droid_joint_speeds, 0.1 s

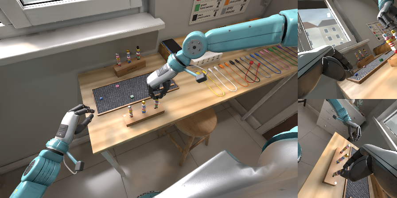R joints 111 68 -119 117 106 -38 -34, 438 -226 102, -2 0 -100, 34 94 0, 1, tips 15 34 124, 16 56 125, 7 45 65. L joints 22 28 -43 100 -23 2 62, 519 21 55, 50 -64 -59, -54 30 -79, 2, tips 15 -38 124, 21 -55 125, 4 -56 125. Torso joints 234. Base. Camera 163 -36 529, 52 -29 -80, -49 -87 0

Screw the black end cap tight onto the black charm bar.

[0.08, 0.15, -0.15, 0.33, -0.99, 0.26, 1.39, 1.00, 0.000, 0.000, 0.000, 0.000, 0.000, 0.000, 0.000, 0.000, 0.000, 0.00, 0.00, 0.00, 0.01, 0.00, 0.00, 0.00, 0.98, 0.000, 0.000, 0.000, 0.000, 0.000, 0.000, 0.000, 0.000, 0.000, -0.001, 0.000, 0.000, 0.00]
